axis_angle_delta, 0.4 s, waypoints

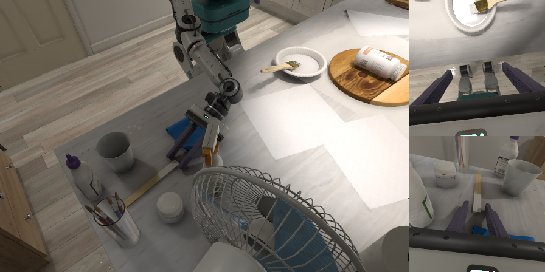R 636 -672 16, 9 -89 -45, -99 -10 0, 42. L 371 -40 223, 0 0 -100, 0 -100 0, 128. Camera 1054 -862 658, -52 37 -77, 61 79 -4

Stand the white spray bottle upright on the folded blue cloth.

right position: -0.1 0.8 3.0; rotation: 0.04 0.11 0.99 1.4; gripper: 4.6
left position: 0.0 0.0 0.0
